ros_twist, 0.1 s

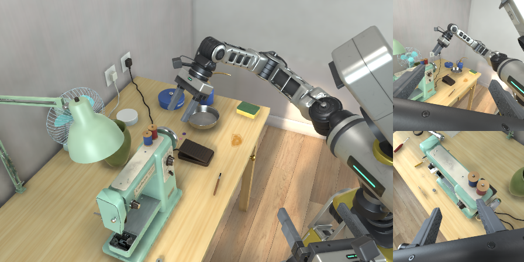R 436 -421 392, 58 15 -80, 26 -97 1, 60. L 362 107 520, -17 -98 -7, -97 18 -14, 110. Camera 700 391 1050, -28 -71 -65, -93 37 0

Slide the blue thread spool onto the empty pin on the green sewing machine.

finished: true
